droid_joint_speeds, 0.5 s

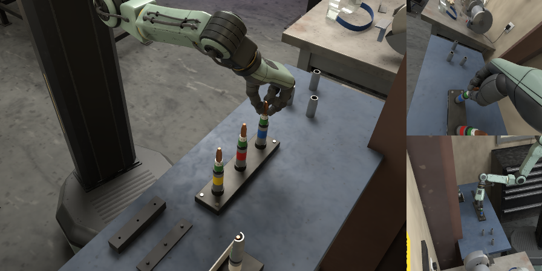R joints -8 17 87 33 -88 -61, 587 195 153, -1 0 -100, 29 96 -1, 0, tips 20 48 148, 31 64 149, 8 69 150, -13 51 68. Torso joints 844. Base. Camera 1077 -351 767, -57 43 -70, 60 80 0

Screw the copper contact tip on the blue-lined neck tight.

[-0.23, -0.30, 0.41, -0.71, 0.47, 1.40, 1.00, 0.000, 0.000, 0.000, 0.000, 0.000, 0.000, 0.000, 0.000, 0.000, 0.000, 0.000, 0.000, 0.000, 0.000, 0.000, 0.000]
